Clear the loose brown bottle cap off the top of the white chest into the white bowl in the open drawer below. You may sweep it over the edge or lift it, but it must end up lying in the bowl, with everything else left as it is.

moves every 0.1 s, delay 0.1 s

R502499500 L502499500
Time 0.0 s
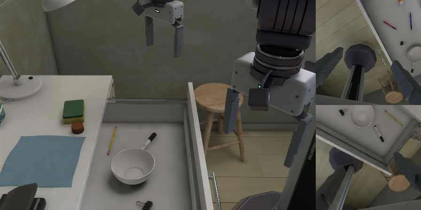C535 R504598469500600499430501572104e533518521 L540587352501600501430500571104e602515356

hold
hold
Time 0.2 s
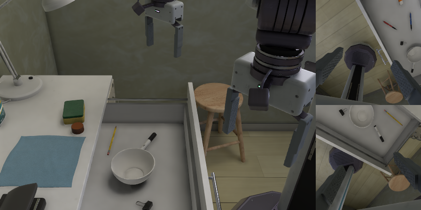C535 R504598469500600499430501572104e533518521 L540586352501600501430500571104e602515356

L502500500
hold
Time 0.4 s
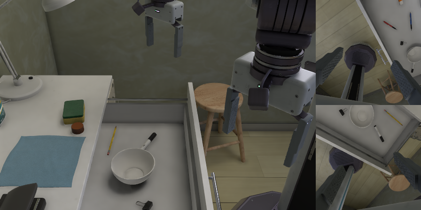C535 R504598469500600499430501572104e533518521 L540586352501600501430500571104e602515357

hold
hold
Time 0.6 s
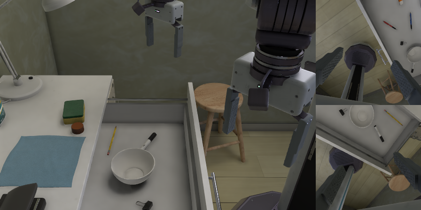C535 R504598469500600499430501572104e533518521 L540586352501600501430500571104e602515357

hold
hold
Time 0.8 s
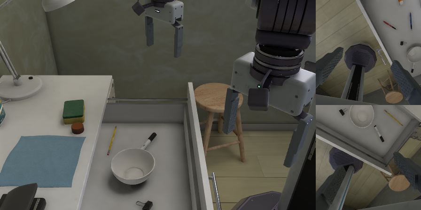C535 R504598469500600499430501572104e533518521 L540586352501600501430500571104e602515357

hold
hold
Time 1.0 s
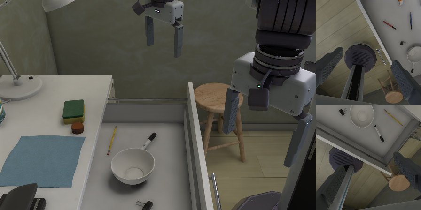C535 R504598469500600499430501572104e533518521 L540587352501600501430500571104e602515357

hold
hold
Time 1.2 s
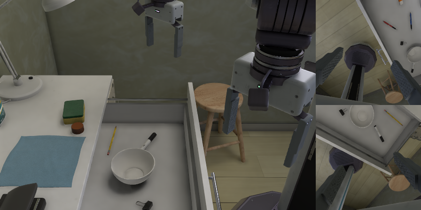C535 R504598469500600499430501572104e533518521 L540587352501600501430500571104e602515357

hold
hold
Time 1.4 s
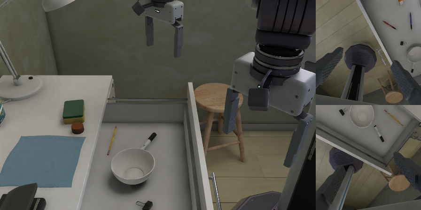C535 R504598469500600499430501572104e533518521 L540587352501600501430500571104e602515357

hold
hold
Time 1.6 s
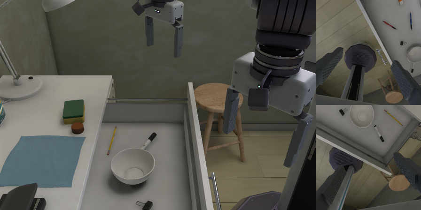C535 R504598469500600499430501572104e533518521 L540586352501600501430500571104e602515357

hold
hold
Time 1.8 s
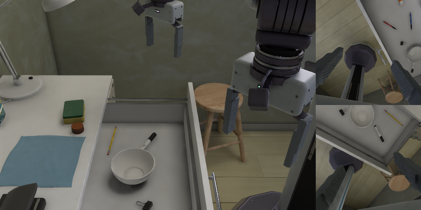C535 R504598469500600499430501572104e533518521 L540586352501600501430500571104e602515357

hold
hold
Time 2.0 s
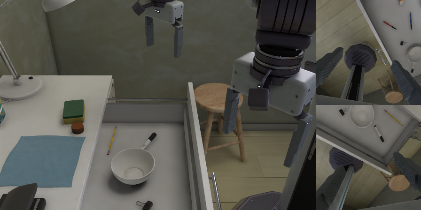C535 R504598469500600499430501572104e533518521 L540586352501600501430500571104e602515357

hold
hold
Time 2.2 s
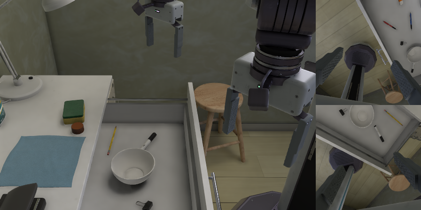C535 R504598469500600499430501572104e533518521 L540586352501600501430500571104e602515357

hold
hold
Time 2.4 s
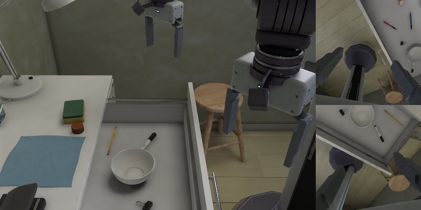C535 R504598469500600499430501572104e533518521 L540586352501600501430500571104e602515357

hold
hold
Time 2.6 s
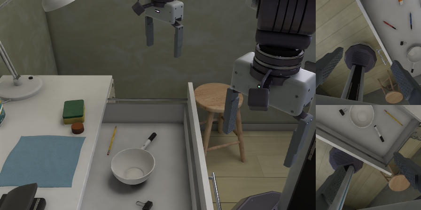C535 R504598469500600499430501572104e533518521 L540586352501600501430500571104e602515357

hold
hold
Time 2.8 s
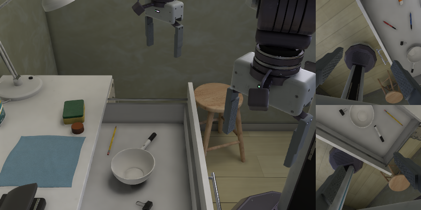C535 R504598469500600499430501572104e533518521 L540586352501600501430500571104e602515357

hold
hold
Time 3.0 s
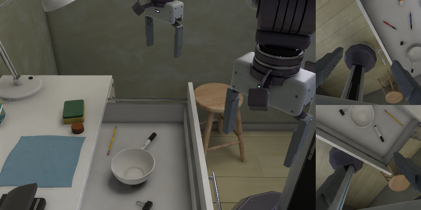C535 R504598469500600499430501572104e533518521 L540586352501600501430500571104e602515357

hold
hold
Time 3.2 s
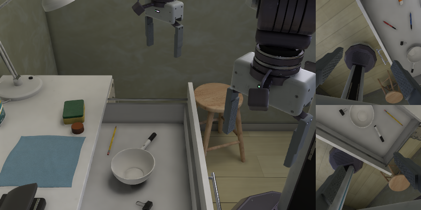C535 R504598469500600499430501572104e533518521 L540586352501600501430500571104e602515357

hold
hold
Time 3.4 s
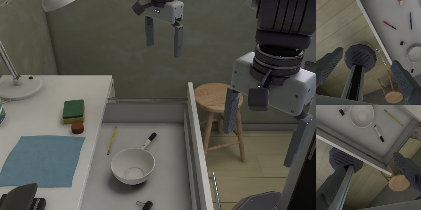C535 R504598469500600499430501572104e533518521 L540586352501600501430500571104e602515357

hold
hold
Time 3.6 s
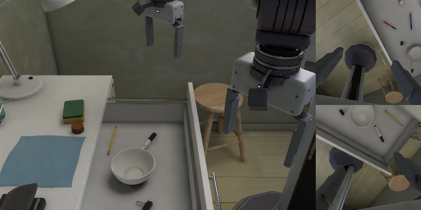C535 R504598469500600499430501572104e533518521 L540586352501600501430500571104e602515357

hold
hold
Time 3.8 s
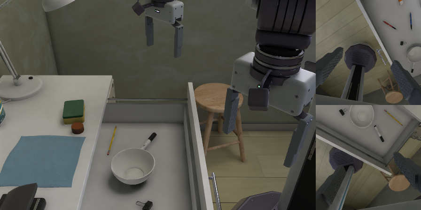C535 R504598469500600499430501572104e533518521 L540586352501600501430500571104e602515357

hold
hold
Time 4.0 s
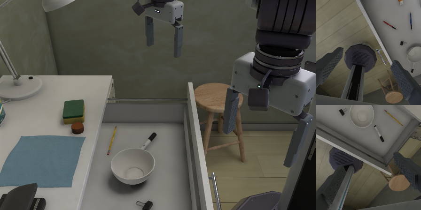C535 R504598469500600499430501572104e533518521 L540586352501600501430500571104e602515357

hold
hold
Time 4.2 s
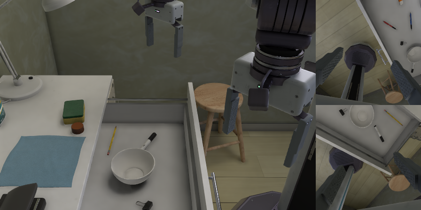C535 R504598469500600499430501572104e533518521 L540586352501600501430500571104e602515357

hold
hold
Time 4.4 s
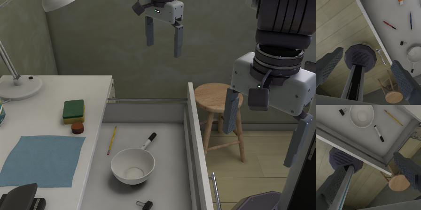C535 R504598469500600499430501572104e533518521 L540586352501600501430500571104e602515357

R489504496499495501494e497493490
R475509490498490501488e495486479
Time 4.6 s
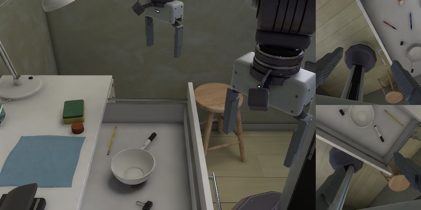C535 R504598468500600499430501571104e533518521 L540586352501600501430500571104e602515357

R461514486498488501500e488486469
R454516483498488501490
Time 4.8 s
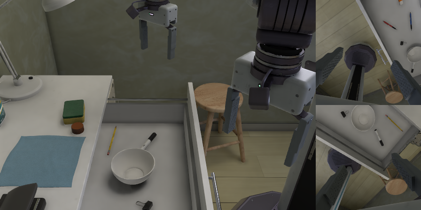C535 R498600466500600497424502565092e532515517 L540586352501600501430500571104e602515356

R451517482498488502500
R450517481497487502492
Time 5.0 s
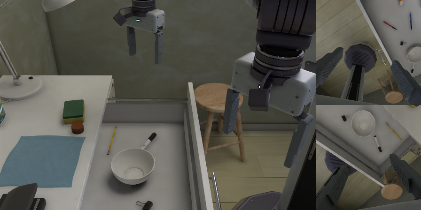C535 R488603463500600496419502559086e529514510 L540587352501600501430500571104e602515357

R450517481497487502500
R450518481497487502493
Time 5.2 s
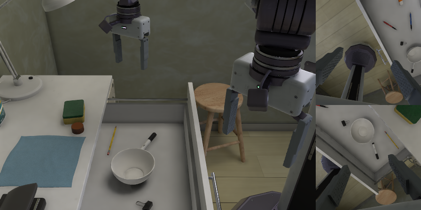C535 R478607459500600494414503552080e523515504 L540587352501600501430500571104e602515357

R451518481498487503500
R451519481498487503493
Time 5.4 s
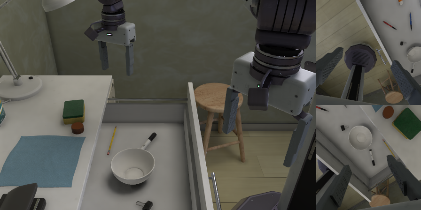C535 R468611455500600493410503544074e518517496 L540586352501600500430500571104e602515356

R453521481498488502500
R455526482497488502492
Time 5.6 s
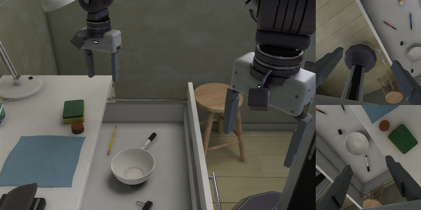C535 R458615452500600492407503536068e513521487 L540586352501600501430500571104e602515356

R459531483497487502500
R464536485497487502497
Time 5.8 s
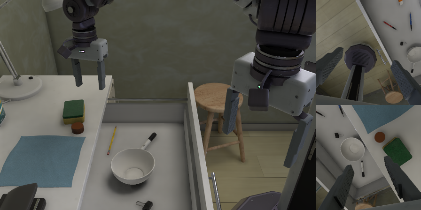C535 R449621448500599490404503528062e508526478 L540587352501600501430500571104e602515356

R472540489498487502500
R481540492497488502500
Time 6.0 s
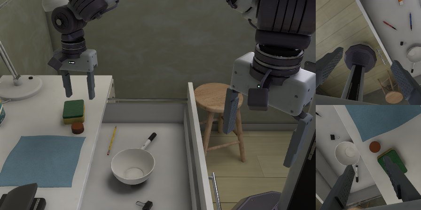C535 R441628445501599488402503519061e504534471 L540586352501600501430500571104e602515356

R490535495497488502500
R496526498497489502500
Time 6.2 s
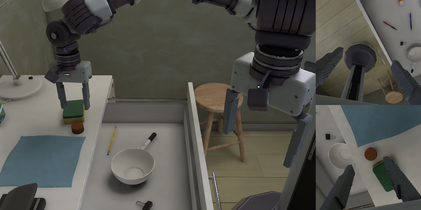C535 R438637444501599487401503511061e501542467 L540587352501600501430500571104e602514356

R500514499498492502500
hold
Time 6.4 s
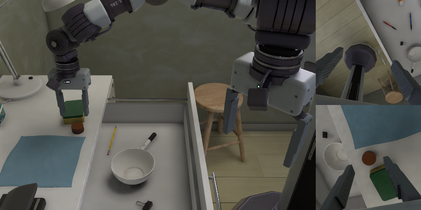C535 R437642444502599485400502503061e500547467 L540586352501600501430500571104e603514356

hold
hold
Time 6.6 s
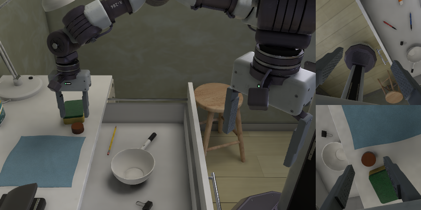C535 R437642444501599485400501501061e500548467 L540586352501600501430500571104e603514356

R502499501
hold
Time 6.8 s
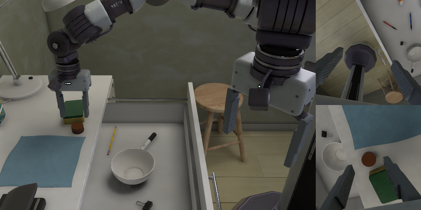C535 R437642443501599485400501501061e500547468 L540586352501600501430500571104e602514356

hold
R504498501
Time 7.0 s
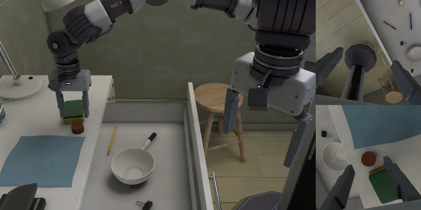C535 R437642444501599485400501501061e500548468 L540586352501600501430500571104e602515356

hold
hold
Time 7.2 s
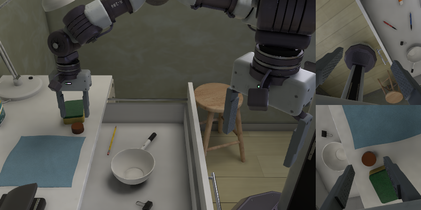C535 R437642444501599485400501502061e500547468 L540586352501600501430500571104e602515356

hold
hold
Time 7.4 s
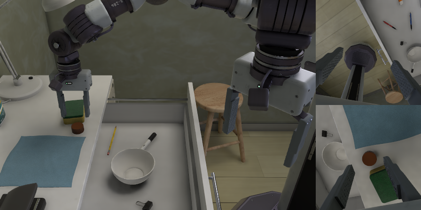C535 R437642444501599485400501502061e500547468 L540586352501600501430500571104e602515356

hold
hold
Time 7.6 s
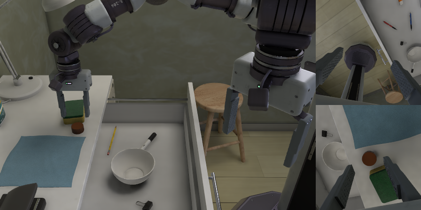C535 R437642444501599485400501502061e500547468 L540586352501600501430500571104e602515356

hold
hold
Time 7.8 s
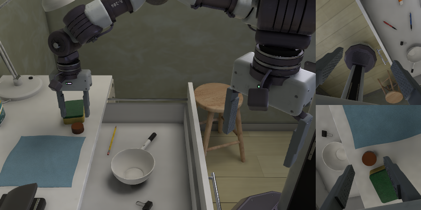C535 R437642444501599485400501502061e500547468 L540586352501600501430500571104e602515356

hold
hold
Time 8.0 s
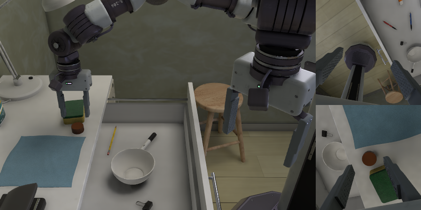C535 R437642444501599485400501502061e500547468 L540586352501600501430500571104e602515356

hold
hold
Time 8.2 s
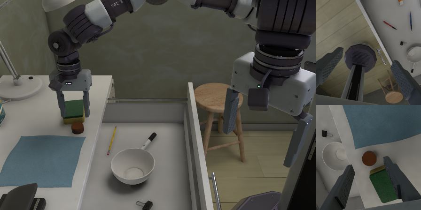C535 R437642444501599485400501502061e500547468 L540586352501600501430500571104e602515356

hold
hold
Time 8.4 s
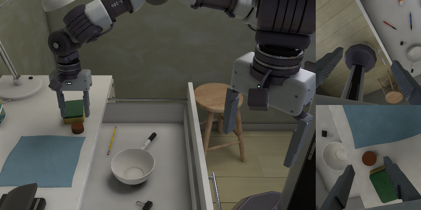C535 R437642444501599485400501502061e500547468 L540586352501600501430500571104e602515356

hold
hold
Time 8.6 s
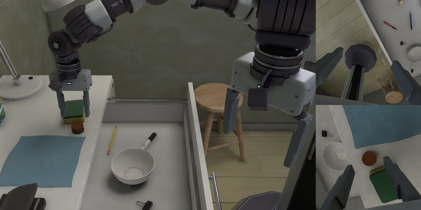C535 R437642444501599485400501502061e500547468 L540586352501600501430500571104e602515356

hold
hold
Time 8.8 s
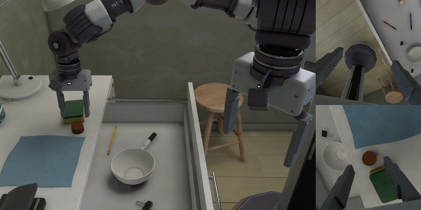C535 R437642444501599485400501502061e500547468 L540586352501600501430500571104e602515356

hold
hold
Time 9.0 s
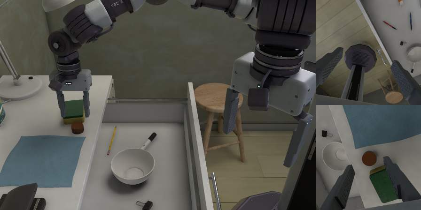C535 R437642444501599485400501502061e500547468 L540586352501600501430500571104e602515356

hold
hold
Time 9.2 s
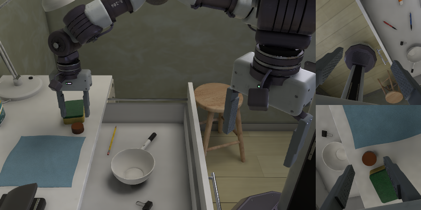C535 R437642444501599485400501502061e500547468 L540586352501600501430500571104e602515356

hold
hold
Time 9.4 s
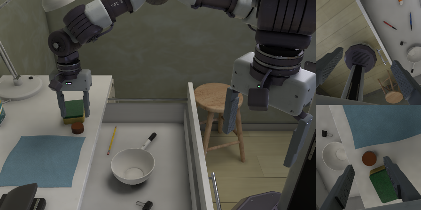C535 R437642444501599485400501502061e500547468 L540586352501600501430500571104e602515356

hold
R502501500e499506496 L502503501e497505502
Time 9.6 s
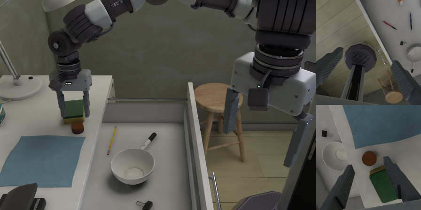C535 R437642444501599485400501502061e500547468 L540586352501600501430500571104e602515356

R502508500e499513496 L502510501e497512502
R502517500e499522496 L503519500e497520501
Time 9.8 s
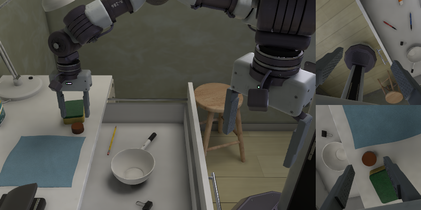C535 R437643444501599485400501502061e500547468 L540587352501600501430500571104e602515356

R502524500e499528496 L503524500e497526500
R502524500e499528497 L502524500e497526501
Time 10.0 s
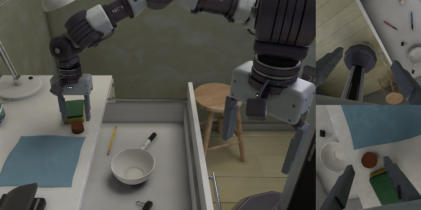C535 R437647444501599485400501502061e500550468 L540592352501600501430500571104e602518356

R502519500e499526497 L502520501e496524504
R502510500e500519497 L502512500e497517505
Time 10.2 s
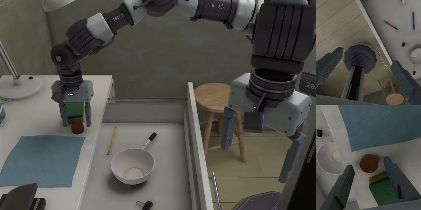C535 R437652444501599485400501502061e500555468 L540597352501600501430500571104e602523355

hold
hold
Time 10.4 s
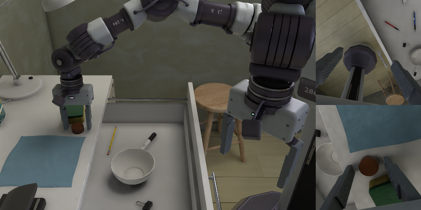C535 R437654444501599485400501502061e500559468 L540599352501600501430500571104e602527356

hold
hold
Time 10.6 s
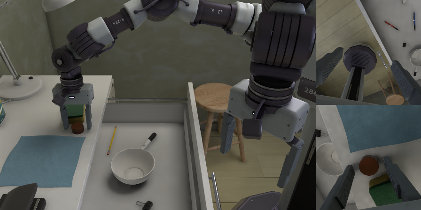C535 R437654444501599485400501502061e500559468 L540598352501600501430500571104e603527356

hold
L502500501
